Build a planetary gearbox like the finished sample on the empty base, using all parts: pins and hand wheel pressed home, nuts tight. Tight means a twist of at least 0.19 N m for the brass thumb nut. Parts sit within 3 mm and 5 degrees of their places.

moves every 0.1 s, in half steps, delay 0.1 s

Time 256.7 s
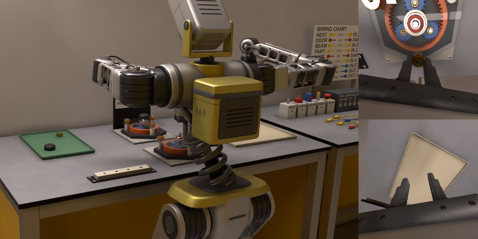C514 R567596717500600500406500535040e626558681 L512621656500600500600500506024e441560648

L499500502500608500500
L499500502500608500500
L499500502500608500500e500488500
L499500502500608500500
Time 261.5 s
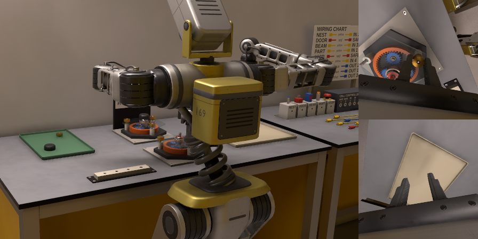C514 R567596717500600500406500535040e626558681 L512621656500600500473500404024e441565648

L500500500500508500500
L500500500500546500500
L500500500500586500500
L500500500500606500500
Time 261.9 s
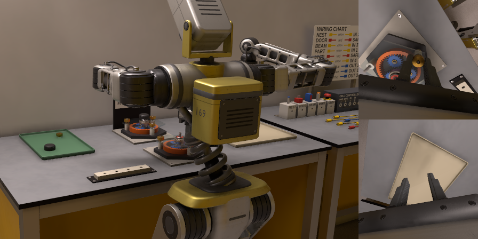C514 R567596717500600500406500535040e626558681 L512621656500600500444500417024e441564648

L500500500500610500500
L500500500500612500500
L500500500500612500500
L500500500500610500500e500490500
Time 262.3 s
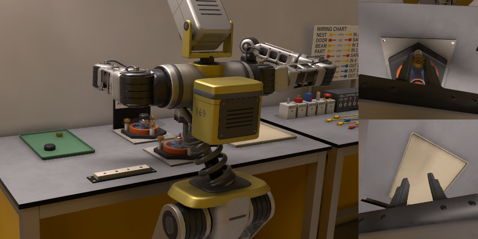C514 R567596717500600500406500535040e626558681 L512621656500600500401500486024e441563648

L500500500500610500500
L500500500500610500500
L498500499500610500500
L498500499500612500500
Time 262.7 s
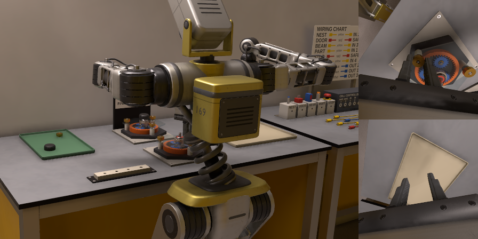C514 R567596717500600500406500535040e627557681 L513621656500600501422500562024e441562648

L498500499500612500500
L498500499500610500500
L498500499500610500500
L498500499500612500500
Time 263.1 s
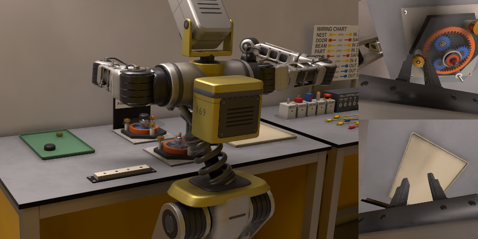C514 R567596717500600500406500535040e627557680 L513621656501600500493500600024e441561648

L498500499500612500500
L497500501500610500500
L497500501500610500500
L497500501502610501500
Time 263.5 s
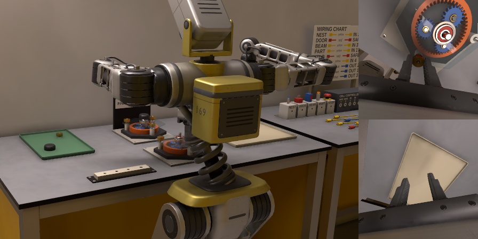C514 R567596717500600500406500535040e627557680 L513621656501600499569500573024e440561648

L497500501502612501500
L499500502502612501500e501490503
L499500502500610500500
L499500502500610500500
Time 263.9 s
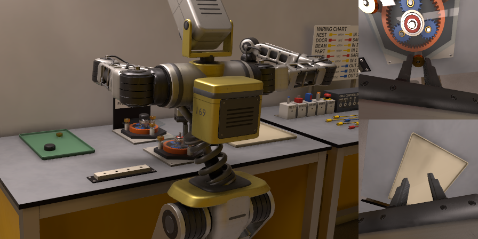C514 R567596717500600500406500535040e626558681 L512621656500600499600500499024e441559648

L499500502500610500500
L499500502501612498500
L499500502501612498500
L499500502501610498500e498492499
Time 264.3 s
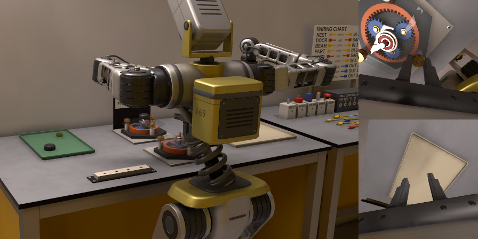C514 R567595717500600500406500535040e626558681 L512621656500600499567499426024e441559648

L500500500501602498500
L500500500500566500500
hold
L500500500500504500500
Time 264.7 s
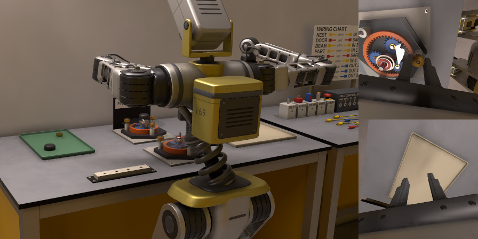C514 R567596717500600500406500535040e626557681 L512621656500600499523499403024e441558648

hold
L500500500500500500510
L500500500500500500508
hold
hold
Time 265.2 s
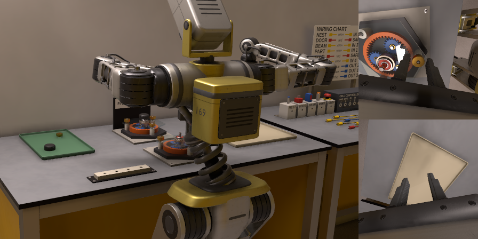C514 R567596717500600500406500535040e626557681 L512621656500600499523499403032e441558648

L500500500500492500500
L500500500500454500500
L500500500500412500500
L500500500500392500500
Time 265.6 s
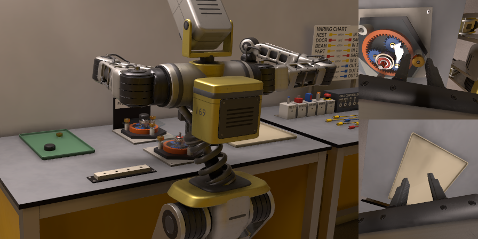C514 R567596717500600500406500535040e626557681 L512621656500600499537499407032e441558648

L500500500500390500500
L500500500500390500500e499500502
L500500500500390500500
L500500500500388500500
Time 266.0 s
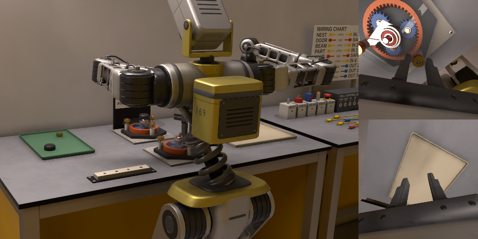C514 R567596717500600500406500535040e626558681 L512621656501600499593499462032e441559648

L500500500500388500500
L500502500499390502500e501498503
L502500501499390502500
L502500501500390500500
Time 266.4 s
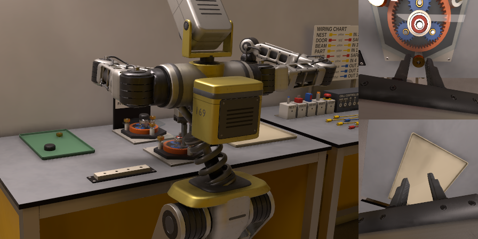C514 R567596717500600500406500535040e626558681 L512621656500600500586500551032e441559648

L500500500500388500500
L498500499500388500500
L500500500500390500500
L500500500500390500500e500500500
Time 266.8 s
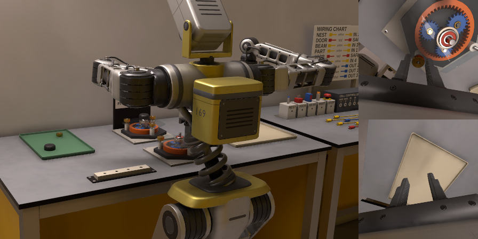C514 R567595717500600500406500535040e626558681 L512621656501600500520500598032e441561648

L500500500500388500500
L500500500500388500500
L500500500498390499500
L500500500498390499500
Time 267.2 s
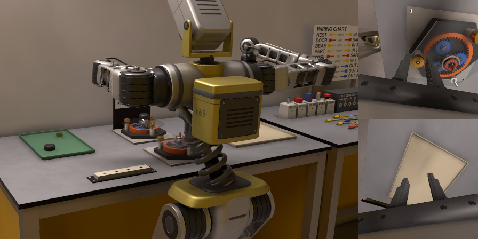C514 R567596717500600500406500535040e626558681 L512621656500600501441500581032e441562648

L500500500500390500500e502498501
L500500500500388500500
L500500500500388500500
L500500500500390500500
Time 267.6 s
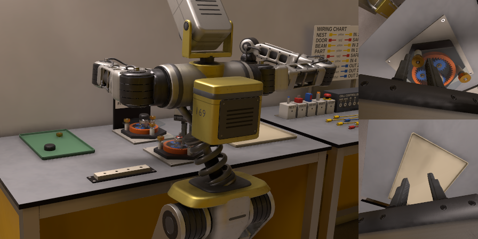C514 R567596717500600500406500535040e626558681 L512621656500600500401500512032e441562648

L500500500500390500500
L500500500500390500500
L500500500500388500500
L500500500500388500500e500504500
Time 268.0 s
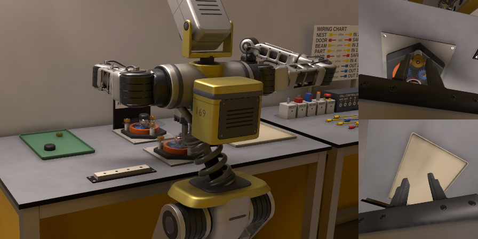C514 R567596717500600500406500535040e626558681 L512621656500600500424500435032e441565648

L500500500500396500500
L500500500500436500500
L500500500500476500500
hold
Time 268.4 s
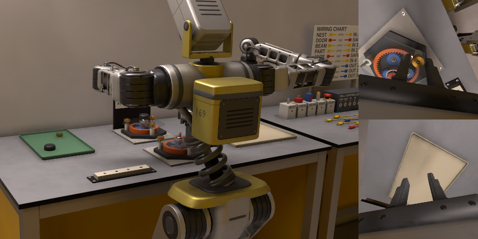C514 R567596717500600500406500535040e626558681 L512621656500600500474500404032e441565648

hold
L500500500500502500468
hold
hold
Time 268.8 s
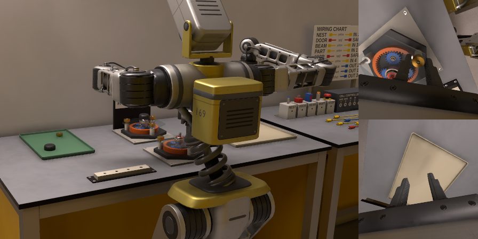C514 R567596717500600500406500535040e626558681 L512621656500600500474500403024e441565648

hold
L500500500500508500500
L500500500500546500500
L500500500500586500500
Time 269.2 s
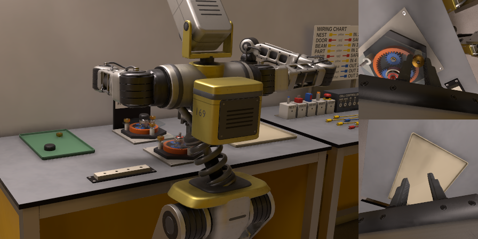C514 R567596717500600500406500535040e626558681 L512621656500600500460500408024e441565648

L500500500498606499500
L500500500498610499500
L500500500500612500500e502490501
L500500500500612500500
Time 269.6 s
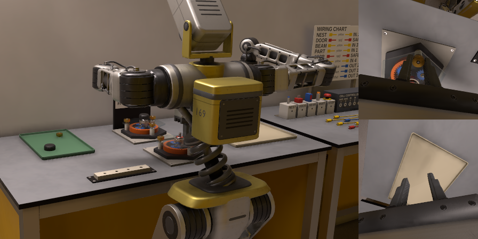C514 R567595717500600500406500535040e626558681 L512621656500600500406500465024e441564648

L500500500500612500500
L500500500501610498500
L500500500501610498500
L498500499500612500500
